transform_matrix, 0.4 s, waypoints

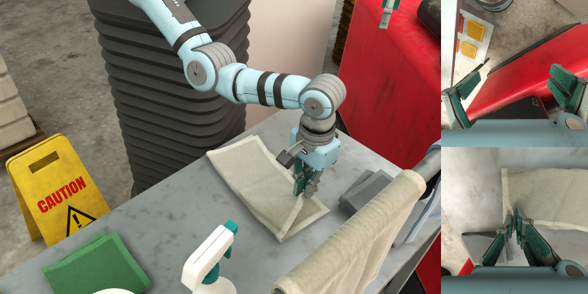R 507 -355 87, 3 -1 -100, -87 50 -3, 6. L 552 212 213, 0 0 -100, 0 100 0, 120. Camera 569 -896 714, -31 65 -70, 91 42 -1
right matrix: -0.496 -0.868 0.029 0.507 -0.868 0.496 -0.013 -0.355 -0.004 -0.032 -0.999 0.087; gripper: 0.006
left matrix: -1.000 -0.001 0.000 0.552 -0.001 1.000 0.000 0.212 0.000 0.000 -1.000 0.213; gripper: 0.120

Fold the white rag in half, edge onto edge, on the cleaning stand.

right matrix: -0.516 -0.855 0.042 0.515 -0.856 0.516 -0.021 -0.350 -0.004 -0.047 -0.999 0.067
left matrix: -1.000 -0.001 0.000 0.552 -0.001 1.000 0.000 0.212 0.000 0.000 -1.000 0.212
